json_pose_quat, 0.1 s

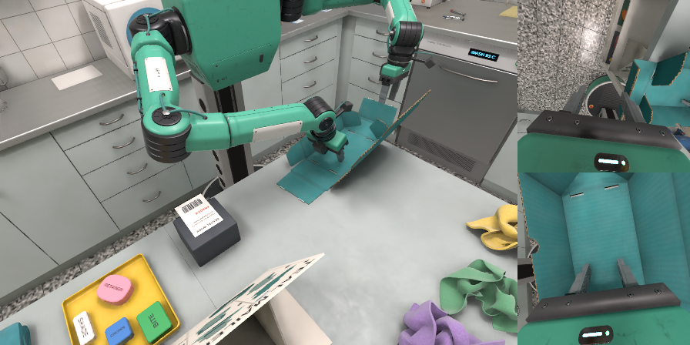R 505 77 18, -7 42 -91, 98 18 0, 50. L 458 368 74, 2 -15 -99, 17 -97 16, 66. Camera 997 -459 625, -64 35 -68, 55 83 -10
{"right": {"position": [0.505, 0.077, 0.018], "rotation": [0.166, -0.627, -0.748, -0.139], "gripper": 0.050}, "left": {"position": [0.458, 0.368, 0.074], "rotation": [0.078, 0.993, 0.088, 0.004], "gripper": 0.066}}

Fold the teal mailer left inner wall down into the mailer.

{"right": {"position": [0.504, 0.076, 0.006], "rotation": [0.164, -0.627, -0.749, -0.134], "gripper": 0.051}, "left": {"position": [0.463, 0.354, 0.079], "rotation": [0.079, 0.993, 0.088, 0.004]}}
